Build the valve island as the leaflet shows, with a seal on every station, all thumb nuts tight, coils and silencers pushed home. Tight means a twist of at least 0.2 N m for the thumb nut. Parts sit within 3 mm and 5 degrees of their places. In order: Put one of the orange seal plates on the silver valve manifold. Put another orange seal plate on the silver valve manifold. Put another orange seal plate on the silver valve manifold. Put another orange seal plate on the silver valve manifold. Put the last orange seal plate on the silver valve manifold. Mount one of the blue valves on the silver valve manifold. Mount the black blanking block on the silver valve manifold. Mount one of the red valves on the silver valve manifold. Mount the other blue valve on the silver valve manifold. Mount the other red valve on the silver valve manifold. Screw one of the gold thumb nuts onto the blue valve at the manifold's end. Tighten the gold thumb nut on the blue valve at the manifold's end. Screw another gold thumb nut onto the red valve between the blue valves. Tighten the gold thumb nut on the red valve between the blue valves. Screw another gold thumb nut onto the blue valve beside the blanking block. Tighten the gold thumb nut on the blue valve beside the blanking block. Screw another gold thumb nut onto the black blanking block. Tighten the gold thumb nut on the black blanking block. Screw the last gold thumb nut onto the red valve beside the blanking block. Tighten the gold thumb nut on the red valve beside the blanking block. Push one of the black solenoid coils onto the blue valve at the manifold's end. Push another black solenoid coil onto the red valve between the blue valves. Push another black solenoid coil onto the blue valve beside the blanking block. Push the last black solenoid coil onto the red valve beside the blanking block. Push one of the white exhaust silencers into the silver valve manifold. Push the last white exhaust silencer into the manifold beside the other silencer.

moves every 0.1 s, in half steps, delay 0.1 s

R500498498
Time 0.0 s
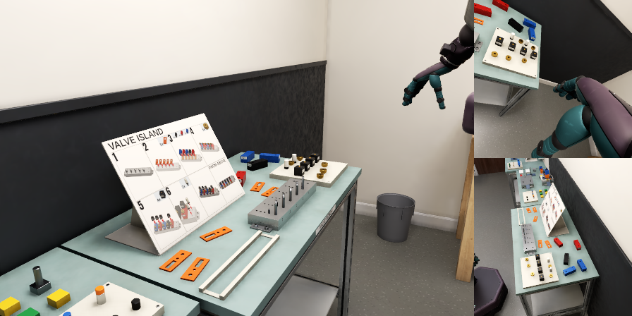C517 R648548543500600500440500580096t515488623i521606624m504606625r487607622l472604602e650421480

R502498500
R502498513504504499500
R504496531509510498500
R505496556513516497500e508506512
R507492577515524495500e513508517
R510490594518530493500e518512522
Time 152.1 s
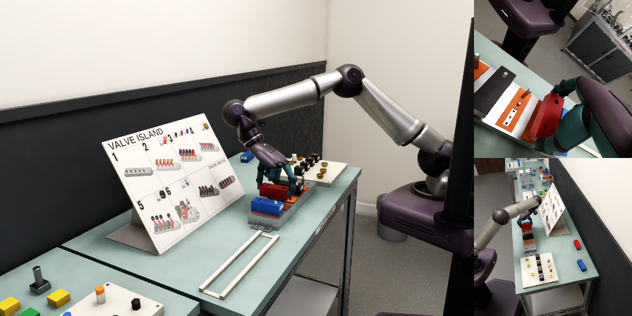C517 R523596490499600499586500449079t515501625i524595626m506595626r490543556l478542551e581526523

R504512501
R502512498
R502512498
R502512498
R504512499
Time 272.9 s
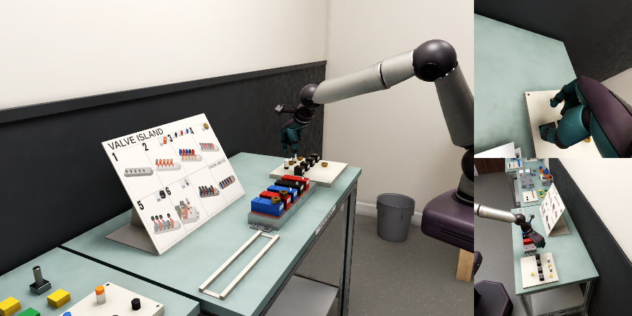C517 R543590562500600500465500594022t515521624i515573625m506543574r490540566l479539560e618511477

R531528641
R529546628500502502500
R526554611
R520548582
R514534552e479524534
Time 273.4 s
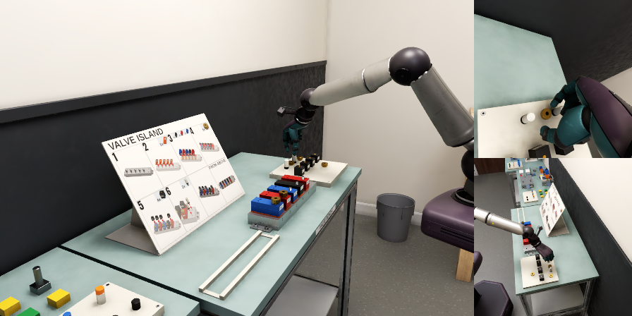C517 R549597588500600499466501594022t515521624i515573625m506543574r490540566l479539560e612515495

R507518526e485516515
Re489510504
hold
hold
R504498499500502500500
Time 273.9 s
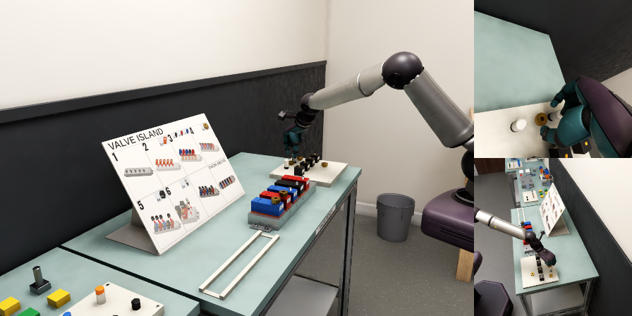C517 R550601592500600500466500594022t515521624i515573625m506543574r490540566l479539560e610518500

hold
hold
hold
R502502500
R502506502502498500500
R502518502
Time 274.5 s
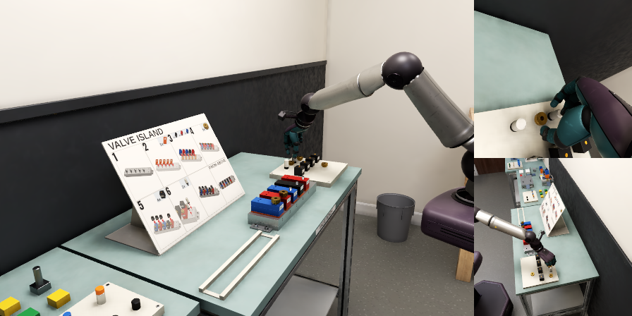C517 R550601592500600500466500594022t515521624i515573625m506543574r490540566l479539560e609518499

R504528501
R504538501500500500500
R502540498t500505500i500496500
R502532498
R502520498t500505500i500496500
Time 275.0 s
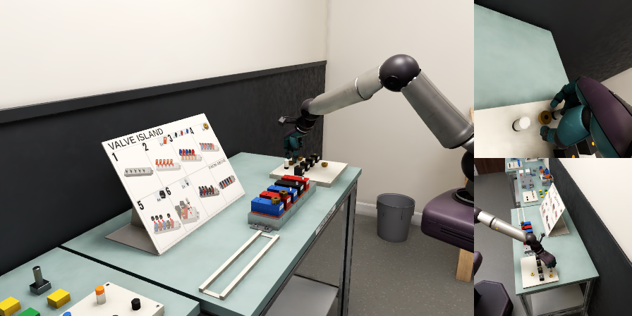C517 R550606593500600500466500594021t515522624i515572625m506543574r490540566l479539560e608520500

R502510498t500504500i500496500
Rt500504500i500496500
Rt500504500i500496500
Rt500504500i500496500
R502498500t500499500i500498500
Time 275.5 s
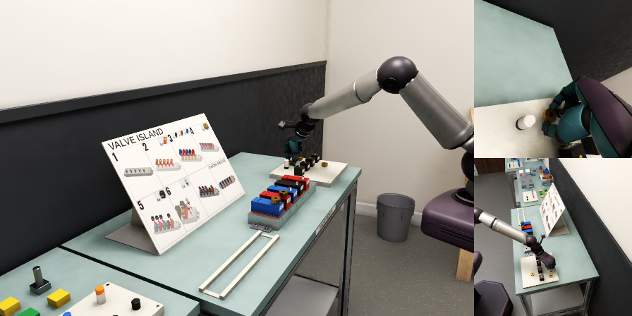C517 R550609593500600500466500594010t515529625i515566626m506543574r490540566l479539560e607521500

Rt501504499i501496499r500500499l500500499
Rt501509497i501491497m500500497r500500497l500500498
Rt502514496i502488496l501500497
Rm500500497r500500497
Rt501512497m500500497r500500497l501501497
Ri501489497m500500497r500500497
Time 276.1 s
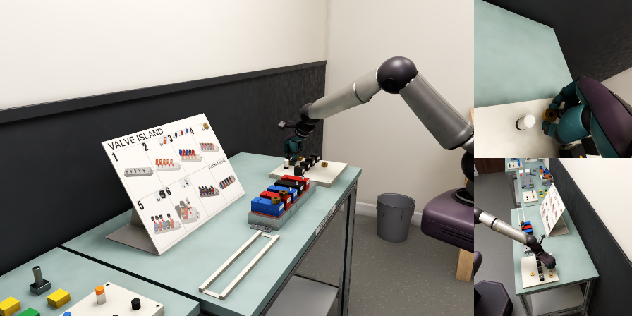C517 R550609593500600500466500594009t515530624i516564625m506544571r490540563l479539557e607521501

Rm500500497r500500497l500500498
R504496499m500500497r500500497l500500498
hold
Rm500500497r500501497l500501498
hold
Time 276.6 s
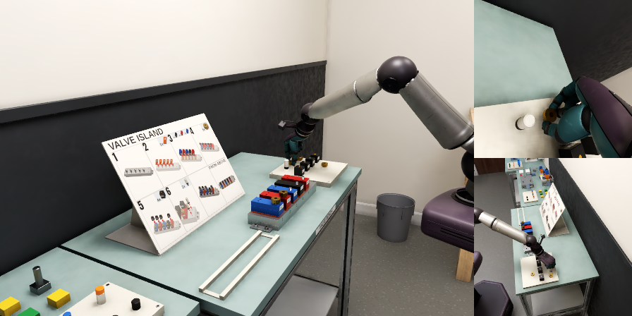C517 R550609593500600500466500594009t515530624i515565625m507544566r491540558l479540553e607521500

Rm500500497l500501498
hold
Rm500501498r499501499l500501499
R502496498
R502492498
R502478498r500502499
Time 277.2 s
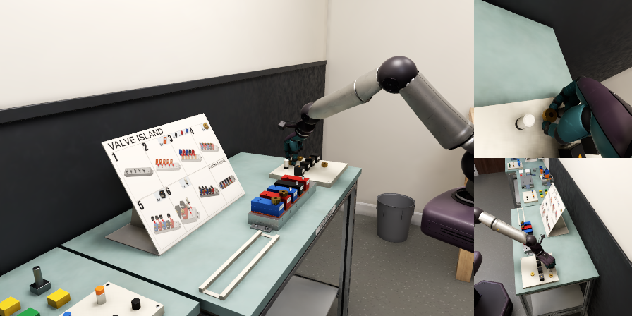C517 R550609593500600500466500594009t515530624i515565625m507545563r490541556l478541551e607521500

R503456496
R499434484500494500500
R496418460500484500500
R494420431500470500500
R490432400500456500500
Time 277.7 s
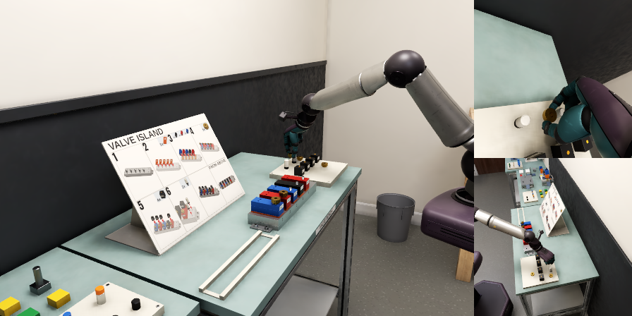C517 R549599589500600500462500592009t515530624i515565625m507545563r490543556l478541551e611517498

R484452376500448500500
R483472362500442500500
R480486355500440500500
R481494353500438500500
R481496353500438500500
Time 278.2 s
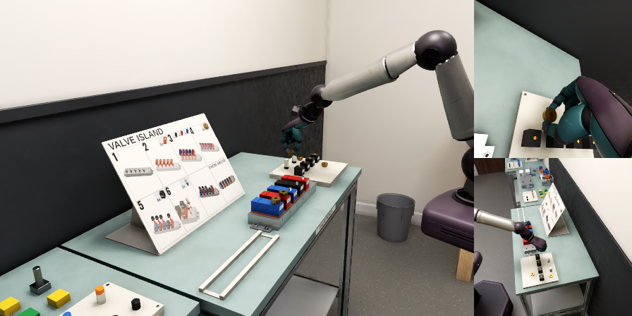C517 R545591562500600501428499570009t515530624i515565625m507545563r490543556l478541551e629504492

R483498354498438500500
R483498354498438500500
R483498354498438500500
R481498353500438500500
R480496355500438502500
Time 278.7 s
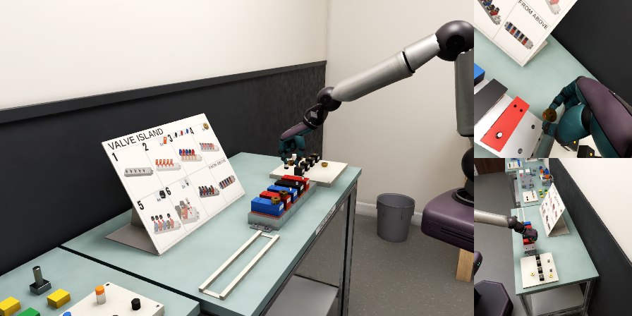C517 R541592536500600500407500538009t515530624i515565625m507545563r490543556l478541551e637500492

R481498353500438500500
R482498356498438500500
R485498364498442500500
R487498383498450500500
R491498413498462502500
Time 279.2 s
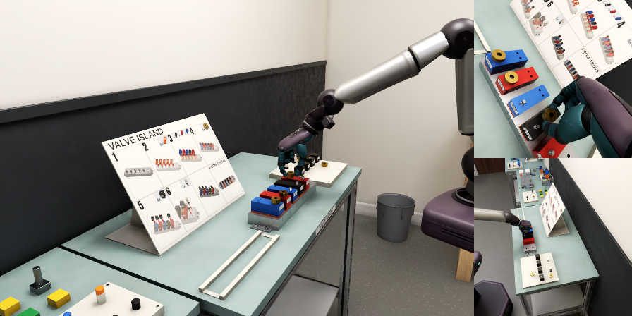C517 R537592507500600501400500497009t515530624i515565625m507545563r490543556l478541551e641499493

R495498442498476502500
R498500469
R501504486
R501508496500498500500
R502510498
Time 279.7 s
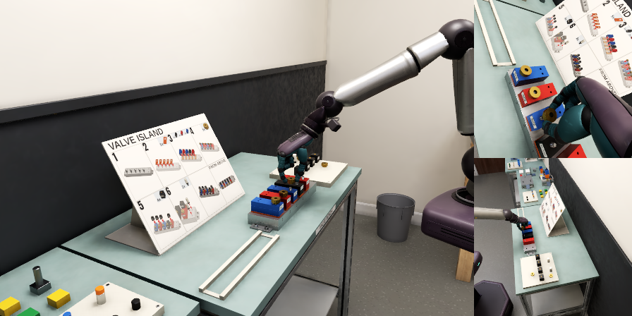C517 R536592498500600500401500483009t515530624i515565625m507545563r490543556l478541551e640499494

hold
hold
R502500500
hold
hold
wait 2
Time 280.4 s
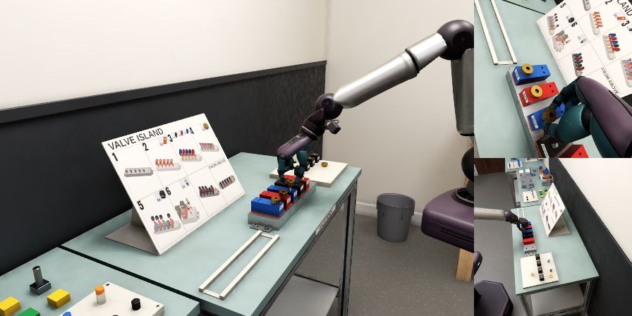C517 R536593498500600500402500483009t515530624i515565625m507545563r490543556l478541551e639499494

R502500500498500500500
R502500500496500499500
R502502500
R502502500496500499500
R504502499496500499500
Rt500512497
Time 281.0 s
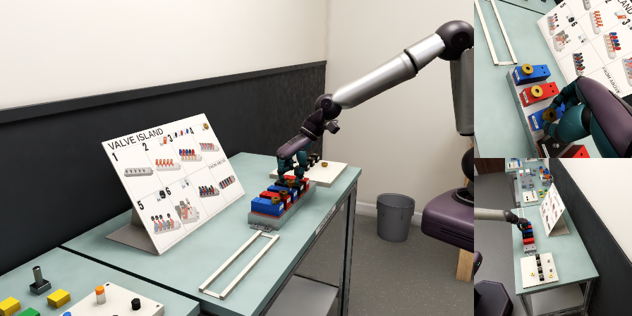C517 R536594498501600498402500483009t515530624i515565625m507545563r490543556l478541551e639500495

R504502501
R502506500
R502510500
R502510500
hold
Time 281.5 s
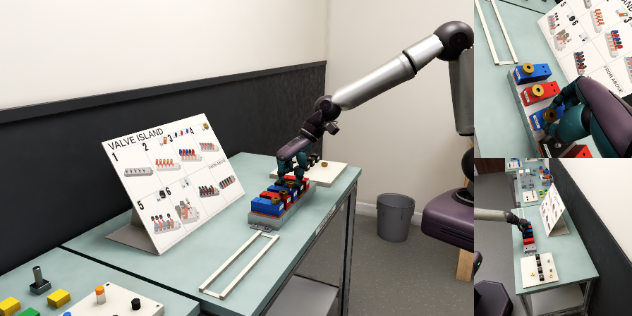C517 R536595498501600497401500483009t514530624i515565625m507545563r490543556l478541551e638500496

hold
hold
hold
R504500499500528498500
R504500499500556498500e504496429
R504500499501578496500
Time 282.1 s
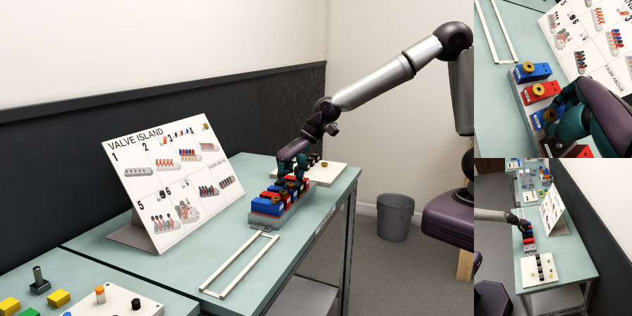C517 R536596498501600497401501489009t514531624i515565625m507545563r490543556l478541551e638500492

R504500499502586498500
R502500500502588498500
R502498500502578498500t502507498i501492498
R502496500502554500500t500501500i500499500
Rt500498500i500502500
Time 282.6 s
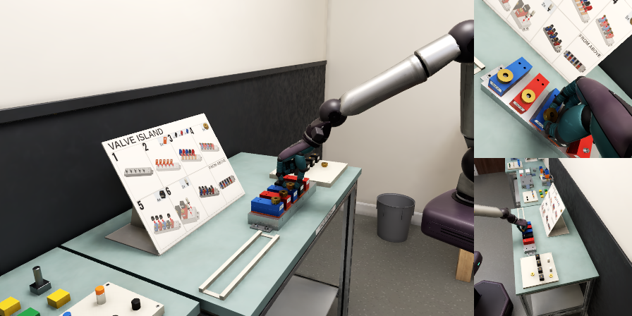C517 R536596498501600496408503539009t513531624i515565625m507545563r490543556l478541551e637501476

R504496501502512500500t500498500i500503500
hold
R502498500t500499500
Rt500497500i500499500m500500502r500499501l500499501
Rt501497500m500499506r500499502l501498503
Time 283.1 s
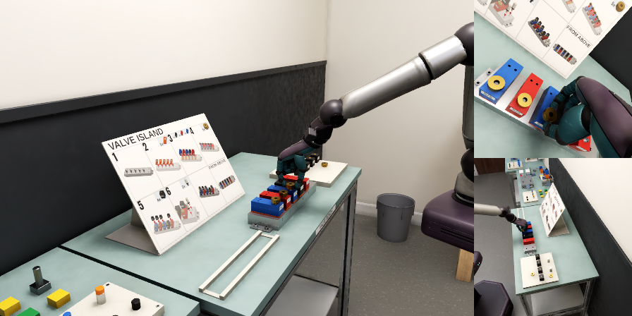C517 R536596498501600497414502550013t513529624i515568625m507545563r490543556l478541551e637502470

R499498494502500500500t502498500m500498507r500498506l500498505
R492494480504500501500m500499507r500499504l500499503
R493492472506500501500m500499503l500500502
R517494479m500500502r500500502l501500502
R539496500504500503500m500500502
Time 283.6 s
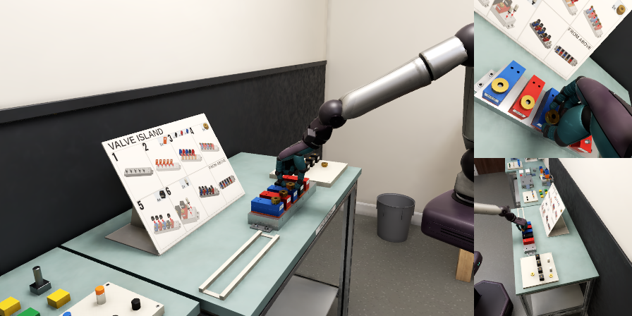C517 R535596496501600499414501550014t515526624i515568625m507543571r490541561l478539555e637502468

R551496529r500500502
R541500547m500500502r500500502l500500502
R518500553i499490499m499501502r500500502
R485500536i500487498r500500502l500500502
R451498510i500496499r500500502
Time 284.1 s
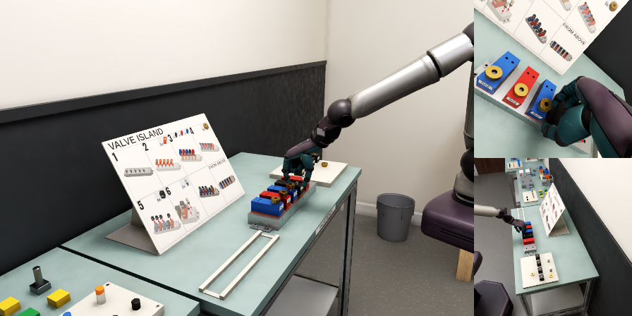C517 R541595500500600500413500550015t515526624i515570626m507543573r490541564l479539558e642500470

R437500487i501500500
R440500461i500502500r500499501
R461498449t501500500
R487498444t507506500
R518498461t509512499
